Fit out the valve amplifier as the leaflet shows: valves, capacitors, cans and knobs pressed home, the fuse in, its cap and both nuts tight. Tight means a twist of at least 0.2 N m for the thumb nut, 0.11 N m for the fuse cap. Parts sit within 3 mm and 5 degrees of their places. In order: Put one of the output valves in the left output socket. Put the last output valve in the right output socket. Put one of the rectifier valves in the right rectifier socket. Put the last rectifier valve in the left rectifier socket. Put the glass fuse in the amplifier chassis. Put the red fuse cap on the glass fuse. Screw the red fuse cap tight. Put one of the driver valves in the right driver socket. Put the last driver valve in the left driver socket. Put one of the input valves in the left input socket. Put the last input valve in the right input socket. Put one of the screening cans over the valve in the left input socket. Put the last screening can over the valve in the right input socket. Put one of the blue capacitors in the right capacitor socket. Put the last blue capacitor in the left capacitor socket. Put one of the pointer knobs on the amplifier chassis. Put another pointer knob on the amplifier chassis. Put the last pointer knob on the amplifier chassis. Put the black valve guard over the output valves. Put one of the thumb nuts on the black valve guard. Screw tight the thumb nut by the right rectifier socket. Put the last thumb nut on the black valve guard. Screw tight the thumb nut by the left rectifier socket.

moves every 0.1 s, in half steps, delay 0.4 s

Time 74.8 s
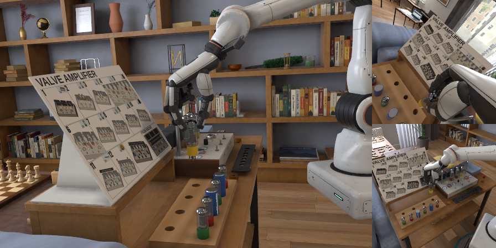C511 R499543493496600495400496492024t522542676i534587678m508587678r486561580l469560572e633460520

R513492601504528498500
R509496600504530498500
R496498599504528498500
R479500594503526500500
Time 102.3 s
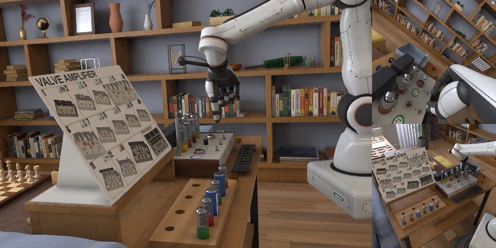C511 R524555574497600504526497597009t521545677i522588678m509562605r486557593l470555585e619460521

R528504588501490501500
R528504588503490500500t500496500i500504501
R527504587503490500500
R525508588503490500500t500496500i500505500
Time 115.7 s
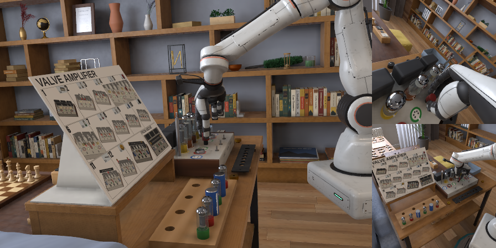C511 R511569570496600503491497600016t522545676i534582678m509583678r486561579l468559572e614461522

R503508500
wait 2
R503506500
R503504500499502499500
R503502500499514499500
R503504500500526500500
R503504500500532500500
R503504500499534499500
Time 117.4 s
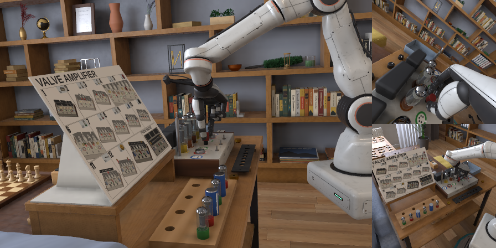C511 R512569571497600505533497594016t521545676i534582678m509582678r486561579l468559572e602464523

R503502500499520499500
hold
hold
Rt501512497i499495498m500495497
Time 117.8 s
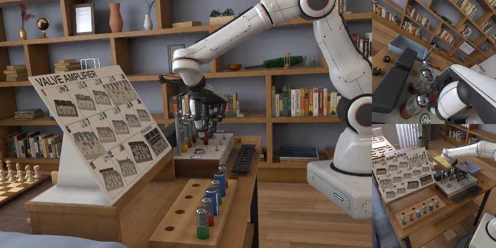C511 R513569572499600505553496585016t521545676i534582678m509582678r486561579l468559572e594467524

Rt500504499i500498499m500498499
Rt500499500i500501500m500501500
Rt500499500i500501500m500501500
Rt500498500i500502500m500502500
Rt500498500i500502500m500503500
Rt500495500i500508500m500508500r500499502l500499502
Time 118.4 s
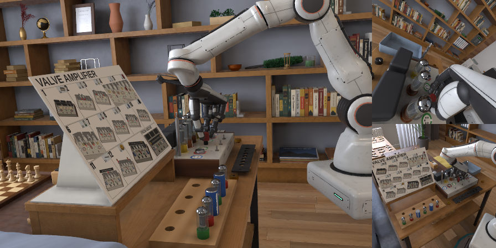C511 R513569572499600505563496578016t521545676i534582678m509583677r486561579l468559572e592468525

Rt500495500i499509500m500508500r500500505
Rt500498500i499506500r500499506l501497507
Rt500501500i500502500r500499504l501499504
Rt500502500r500496506l502498507
Rt500502500r500497505l501499506
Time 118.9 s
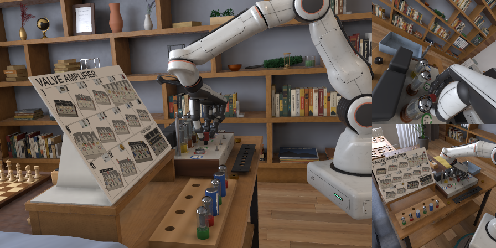C511 R513569572500600505563496578025t521541676i534586678m509587677r486561580l468559572e592468525

R501498501500492500500r500498505l501499506
R501498501500456500500r500500503
R501498501499418501500r500500503
R503496500500402503500
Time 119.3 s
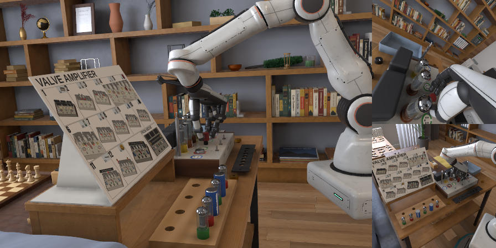C511 R513569572500600505563496578032t521539676i534592678m509593678r486559587l469556579e592468525

R503496500500406503500
R503496497501440501500
hold
hold
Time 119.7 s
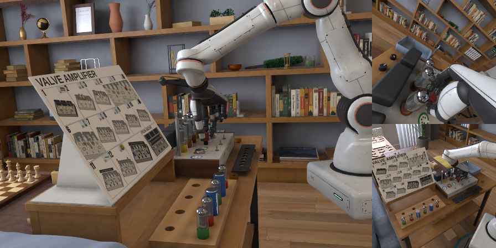C511 R512570572499600504543497590031t521540676i534592678m509593678r486557592l470555585e600464523

hold
hold
Rt500502500i500498500m500498500
Rt500504500i500496500m500496500
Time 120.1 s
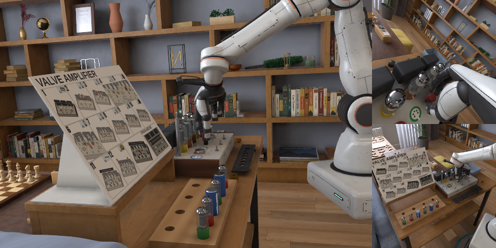C511 R511569571497600503489497599031t521540676i534592678m509593678r486557594l470555585e614461522

Rt500504500i500496500m500496500
Rt500504500i500495500m500496500
Rt500499500i500495500m500496500
Ri500495500m500496500
Ri500495500m500496500
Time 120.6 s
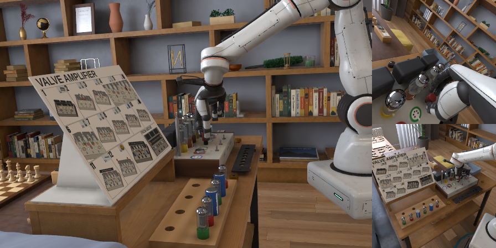C511 R511569571496600503490496599027t521542676i534590678m509591678r486557594l470555585e614461522

Ri500495500m500496500
Ri499500500m500496500
Rm500495500
R501502499500508500500t501506499i499496499m500499499r500500499l500500499
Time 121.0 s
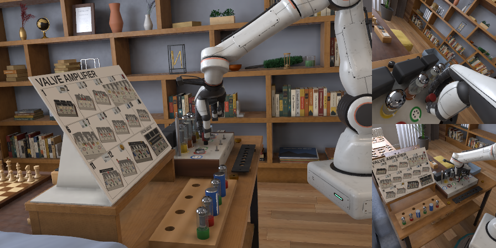C511 R511569571496600503490496599021t521542677i534585678m509586678r486557594l470555585e614461522

R501502499500532500500t501511498i499493498m500497498r500500496l501500496
R501500499500554500500t501513497i499492498m500496497
R500500500500564500500t501513496i499492497m500494497r500500496l501501496
R500500500499566499500t502514496i498491497r500500496l501501496
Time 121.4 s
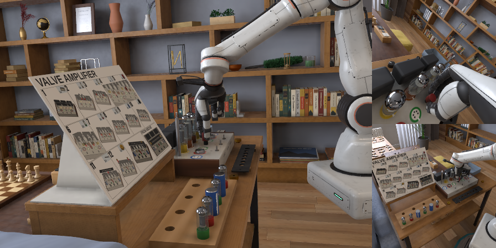C511 R511569571496600503491496599020t521542677i533584678m509582678r486557594l470555585e614461522

R500500500499568499500r500501496
R500500500499562499500r500501496l500501497
R500500500499538499500r500501496l500501497
hold
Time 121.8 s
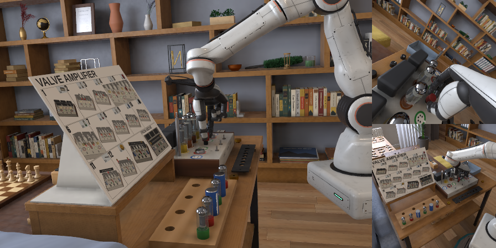C511 R512569571497600505531496595016t520544676i534582678m509582677r486557589l470556580e604463523

R500500500500502500500t504514496r499501496l500501497
hold
hold
Rt503510498i499493498m499496498r500501499l500501499
